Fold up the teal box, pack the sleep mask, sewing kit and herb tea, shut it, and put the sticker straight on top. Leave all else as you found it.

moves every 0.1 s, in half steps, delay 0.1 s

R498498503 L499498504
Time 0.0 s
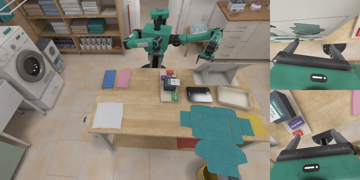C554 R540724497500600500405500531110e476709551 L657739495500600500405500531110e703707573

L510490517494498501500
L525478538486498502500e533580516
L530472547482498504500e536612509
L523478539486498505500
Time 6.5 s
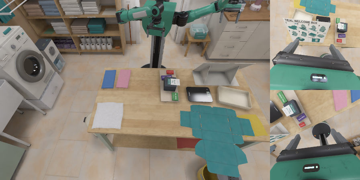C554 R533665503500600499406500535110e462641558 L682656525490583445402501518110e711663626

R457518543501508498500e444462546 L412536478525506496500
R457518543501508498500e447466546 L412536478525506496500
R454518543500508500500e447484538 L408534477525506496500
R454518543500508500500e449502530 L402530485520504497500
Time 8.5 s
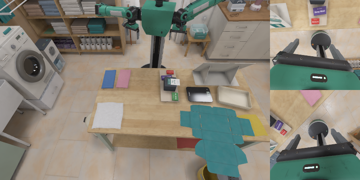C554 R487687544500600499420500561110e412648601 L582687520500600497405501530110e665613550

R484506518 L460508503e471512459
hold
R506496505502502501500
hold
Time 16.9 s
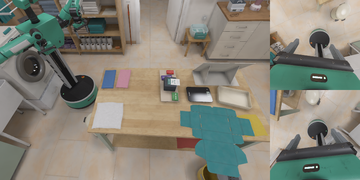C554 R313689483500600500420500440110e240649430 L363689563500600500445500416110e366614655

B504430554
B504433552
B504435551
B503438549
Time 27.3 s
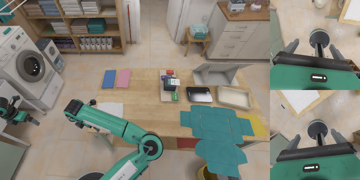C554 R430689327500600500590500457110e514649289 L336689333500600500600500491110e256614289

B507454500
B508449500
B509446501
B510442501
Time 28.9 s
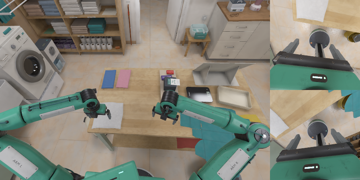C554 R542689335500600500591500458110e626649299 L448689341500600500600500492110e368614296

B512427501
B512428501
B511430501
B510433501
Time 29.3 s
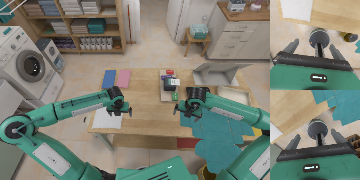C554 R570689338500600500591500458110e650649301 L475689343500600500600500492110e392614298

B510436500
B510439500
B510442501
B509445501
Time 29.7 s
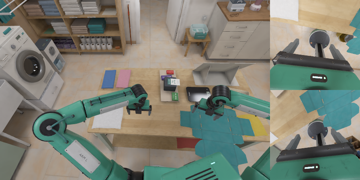C554 R597689340500600500591500458110e678649303 L502688345500600500600500492110e420614300

B508449500
B507453500
B507459501
B506463501
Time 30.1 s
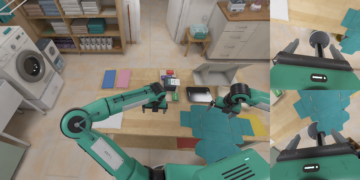C554 R620689342500600500591500459110e704649305 L526688347500600500600500492110e446614302

B505468500
B504472500
B504478500
B503483500
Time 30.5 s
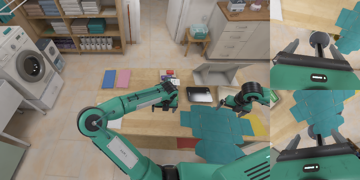C554 R632689343500600500591500459110e716649307 L538688348500600500600500492110e458614303

B502488500
hold
hold
hold
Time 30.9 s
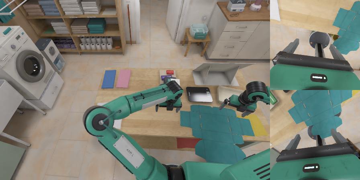C554 R636689343500600500591500459110e719649307 L541688348500600500600500492110e461614303

hold
hold
hold
hold
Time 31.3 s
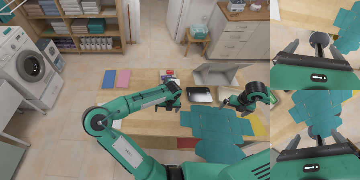C554 R635689343500600500591500459110e719649307 L540689348500600500600500492110e461614303

R496500495499500502500
R489500492496502505500
R481502489493504512500
R472504484489504519500e504506498
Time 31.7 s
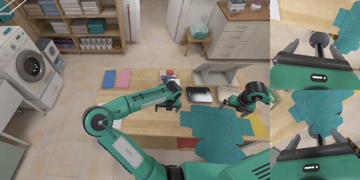C554 R633689342496600498590503457110e719650307 L540689348500600500600500492110e461614303

R464506479484506525500e505506496
R452502475482510531500e507510498
R444496472477514538500e507514498
R437488471472520542500e510516497
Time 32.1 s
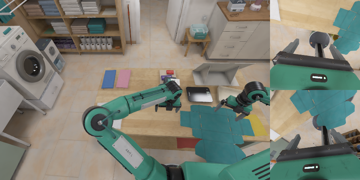C554 R623690338473595486585516450110e721651306 L540688348500600500600500492110e461614303

R430476474466524547500e510520497
R425464480462528552500e511520495
R425452490457534555500e513524492
R429436503453542557500e514524491
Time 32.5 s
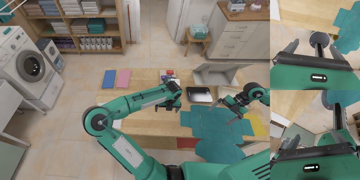C554 R608683334438573472564527428110e723655305 L540689348500600500600500492110e461614303

R438424521448548558500e514526491
R450418545440554558500e514526491
R467418570436560557500e515528489
R485424595433564555500e515530489
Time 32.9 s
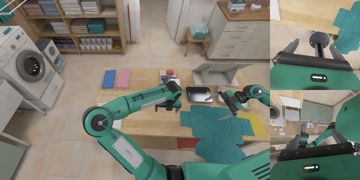C554 R597667343406529482522509403110e726660302 L540688348500600500600500492110e461614303

R509438617428568551500e515530489
R533460635422570550500e515530486
R557490646417574546500e516528485
R579524649415574539500e516530485
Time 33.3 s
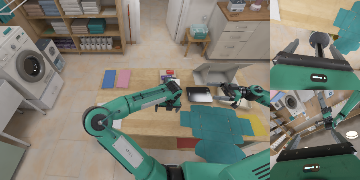C554 R603659371404496526479455413110e729665299 L540689348500600500600500492110e461614303

R598556641413574535500e513528485
R608592623410572531500e515530483
R614622598408570525500e511526485
R618642569408568522500e512524484
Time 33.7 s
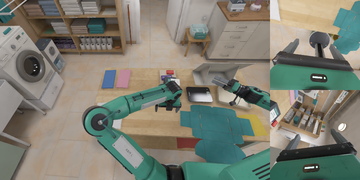C554 R622673395426505567464413466110e732669297 L540689348500600500600500492110e461614303

R614658534408562517500e512522484
R608662502411558514500e512518484
R598662470411552510500e508516486
R583650444415546508500e507516488
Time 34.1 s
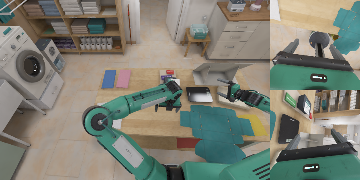C554 R648711399458553574481415549110e735674291 L540689348500600500600500492110e461614303

R569632426419542506500
R556614412426536503500
R545598407432530502500
R535578407437524501500
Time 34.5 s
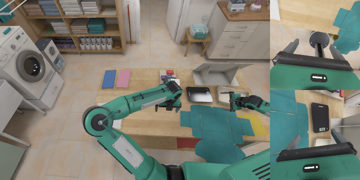C554 R660736382472585545503454589110e737677288 L540689348500600500600500492110e461614303

R526560410443518500500
R520544418450516501500
R513530431460512501500
R510520443470508500500
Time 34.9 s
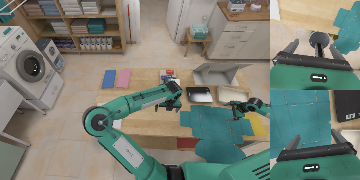C554 R665746367475595518514486598110e737678286 L540689348500600500600500492110e461614303

R506512458477506501500
R503506475486504499500
R500502490
R498500496
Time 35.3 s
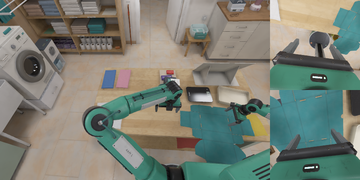C554 R666749359475597505518500598110e738679285 L540688348500600500600500492110e461614303

hold
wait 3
R500496497
R498496496
hold
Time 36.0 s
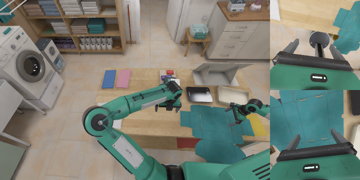C554 R666749359475597505518500598110e738679285 L540689348500600500600500492110e461614303

hold
R498520499499500502485
R498542499499500502470
R500554500
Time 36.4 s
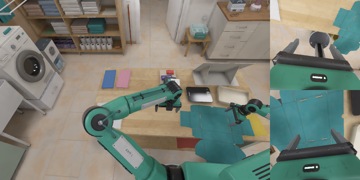C554 R666752359474597504518500598096e738680286 L540688348500600500600500492110e461614303

R500552500501500498480
R498552499
R498552499500500500485
R497552500
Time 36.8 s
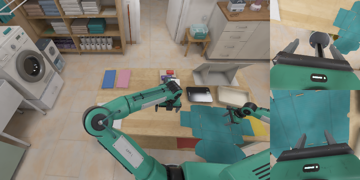C554 R666764359475597504518500598055e736684288 L540689348500600500600500492110e461614303

R498548499
R498530499
hold
hold
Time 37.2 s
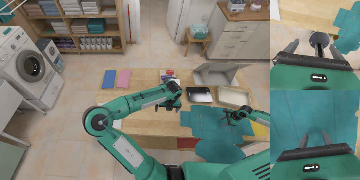C554 R666772360474597504518501598050e736687290 L540689348500600500600500492110e461614303

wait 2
R500498497
R500500497
R498502499
R498504499e497496508
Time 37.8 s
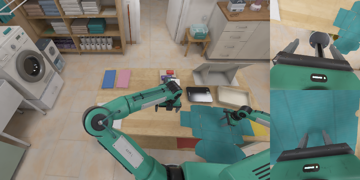C554 R666772360474597504518500598050e736687290 L540688348500600500600500492110e461614303

R498504499
R498504499
R498504499
R500504497
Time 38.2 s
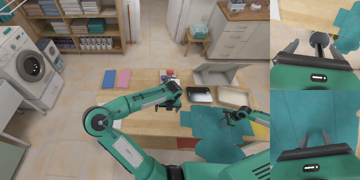C554 R666774360474597504518500598050e735687290 L540689348500600500600500492110e461614303

R500504497
R500504497
R497504498
R497502498
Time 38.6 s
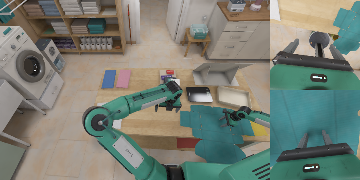C554 R666775360474597504518500598050e735687291 L540688348500600500600500492110e461614303

R500502497
R501504498
hold
R500498497
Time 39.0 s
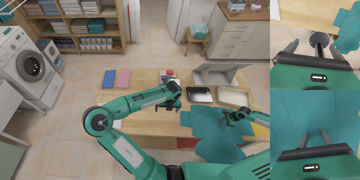C554 R666775360474597505518500598050e735688291 L540688348500600500600500492110e461614303

hold
hold
R498498499
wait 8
R498500499
R500502497
R500504497
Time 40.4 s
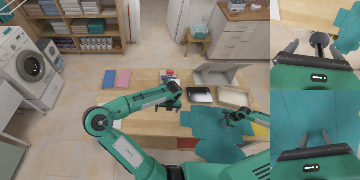C554 R666775360474597505518500598050e735688291 L540688348500600500600500492110e461614303

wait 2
R498504499
R494504498
R488504499
R480504497
R472502497500498500500
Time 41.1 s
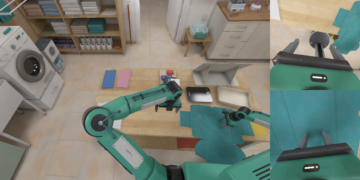C554 R665775360475597505518500598050e735688292 L541688348500600500600500492110e461614303

R465502497
R461502496
R461502496
R461502496500498500500
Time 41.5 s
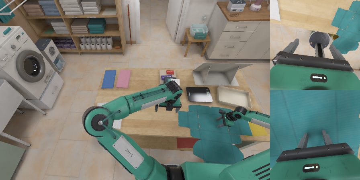C554 R659775360475597504517500599050e733689295 L540688348500600500600500492110e461614303

R460502498
R462502497
R477502498500498503500
R491502499
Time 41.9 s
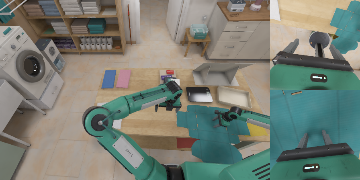C554 R651775359475597504516500599050e730689300 L540689348500600500600500492110e461614303

hold
R500502497500500500500
hold
R500506497
R500508497
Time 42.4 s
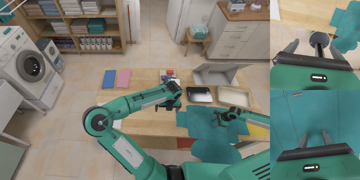C554 R650775360474597504515500599050e730690300 L540688348500600500600500492110e461614303

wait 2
R500510497
hold
R494510498
R490510497
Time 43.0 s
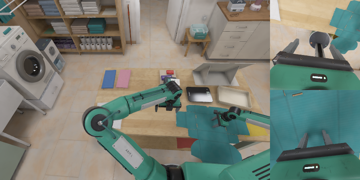C554 R650775360474597504515500599050e730690300 L540688348500600500600500492110e461614303

R482510497
R474510496
R466510495
R459508495499498502500
